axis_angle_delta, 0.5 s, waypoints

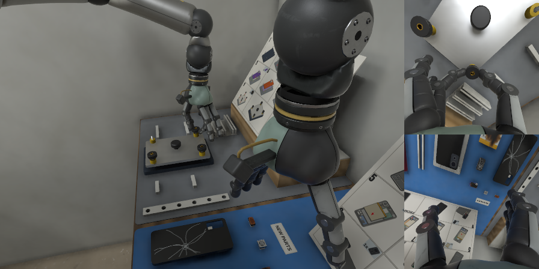R 398 -220 193, 0 0 -100, 0 100 0, 126, tips 0 -75 145, 23 74 147, 0 74 147, -23 74 147. L 546 236 67, -14 -4 -99, -28 96 0, 20, tips 0 21 145, 23 -78 145, 0 -16 146, -23 -78 145. Base. Camera 188 -349 464, 46 71 -53, 82 -57 -5

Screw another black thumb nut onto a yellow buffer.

right position: 0.0 0.0 0.0; thumb: 0.0 0.0 0.0; index: 0.0 0.0 0.0; middle: 0.0 0.0 0.0; ring: 0.0 0.0 0.0
left position: -0.3 -0.1 -0.2; rotation: 0.03 0.98 -0.21 0.1; gripper: 0.5; thumb: 0.0 -1.0 -0.3; index: 0.0 0.0 0.0; middle: 0.0 1.5 -0.5; ring: 0.0 0.0 0.0
base: 0.0 0.0 0.0
